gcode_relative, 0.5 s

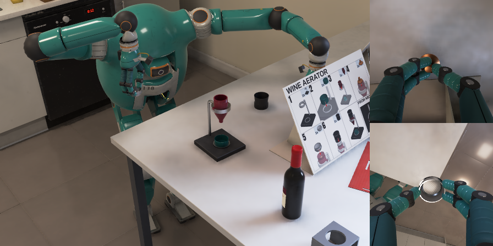R 421 -187 239, 0 0 -100, 64 -77 0, 34, tips 0 -26 145, 12 25 146, -12 25 146. L 551 478 48, 0 0 -100, -9 100 0, 0, tips 0 8 145, 12 -8 146, -12 -9 146. Base. Camera 1763 -589 979, -77 33 -54, 43 90 -6

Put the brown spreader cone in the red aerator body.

T1 G91 G1 X0.0 Y0.0 Z0.0 A0.0 B0.0 C0.0 S19.4
T2 G91 G1 X-6.3 Y-29.1 Z62.1 A0.0 B-0.1 C0.4 S0.0
